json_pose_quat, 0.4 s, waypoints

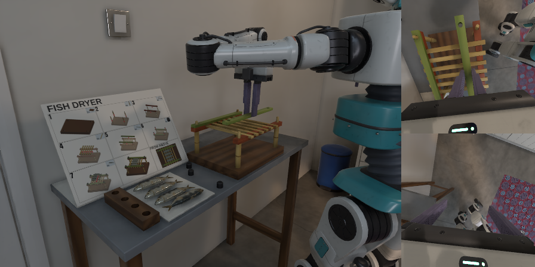R 340 -272 263, 0 0 -100, -77 -64 0, 128. L 324 306 188, 1 1 -100, -86 -52 -1, 21. Base. Camera -530 732 412, 92 -25 -31, -27 -96 0
{"right": {"position": [0.340, -0.272, 0.263], "rotation": [0.001, -0.906, 0.423, 0.000], "gripper": 0.128}, "left": {"position": [0.324, 0.306, 0.188], "rotation": [0.006, -0.871, 0.491, -0.002], "gripper": 0.021}, "base": [0.000, 0.000, 0.000]}

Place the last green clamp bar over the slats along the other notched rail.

{"left": {"position": [0.284, 0.285, 0.182], "rotation": [0.001, -0.871, 0.491, 0.001], "gripper": 0.000}}
